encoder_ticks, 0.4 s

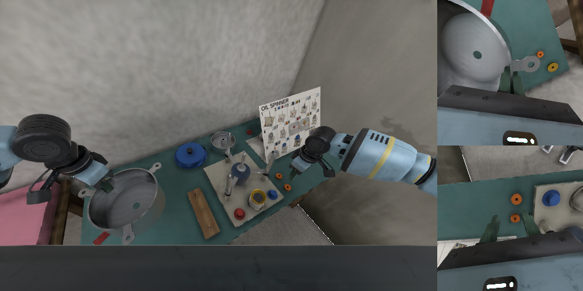R joints 86 55 -88 98 76 -76 8, 475 -325 94, 1 0 -100, -58 81 -1, 47. L joints 120 75 -107 132 88 -85 35, 345 332 230, 0 1 -100, 37 93 1, 3. Torso joints 474. Base. Camera 146 0 633, 67 0 -74, 0 -100 0
3032,2679,1051,3159,2909,1178,2140,47,3408,2904,835,3550,3054,1083,2445,3,474,0,0,2048

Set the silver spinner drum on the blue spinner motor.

3001,2670,1006,3166,2881,1235,2092,47,3453,2712,881,3510,3154,1071,2762,0,475,0,0,2048
